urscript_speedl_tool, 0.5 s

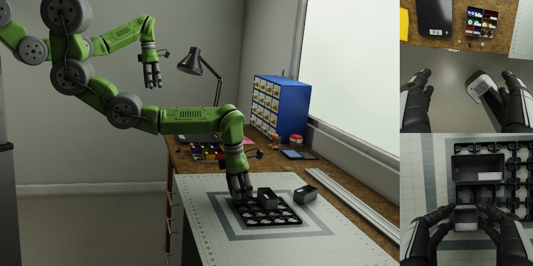R 156 496 1089, 22 97 5, 18 0 -98, 36, tips 19 -27 146, 18 25 146, -18 26 147, -18 -28 147. L -189 236 1605, 16 98 -9, 25 -13 -96, 126, tips 18 74 147, 18 -74 147, -18 -74 147, -18 74 147. Camera 528, 1 26 96, 100 -5 0

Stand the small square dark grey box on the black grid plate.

speedl(in_tool([0.030, 0.000, -0.092, 0.01, 0.01, -0.02]), a=5) # right
rq_move(147) # right
set_thumb([0.000, -0.022, 0.001]) # right
set_index([0.000, 0.026, 0.001]) # right
set_middle([0.000, 0.025, 0.002]) # right
set_ring([0.000, -0.023, 0.002]) # right
speedl(in_tool([0.000, 0.000, 0.000, 0.00, 0.00, 0.00]), a=5) # left
rq_move(0) # left
set_thumb([0.000, 0.000, 0.000]) # left
set_index([0.000, 0.000, 0.000]) # left
set_middle([0.000, 0.000, 0.000]) # left
set_ring([0.000, 0.000, 0.000]) # left
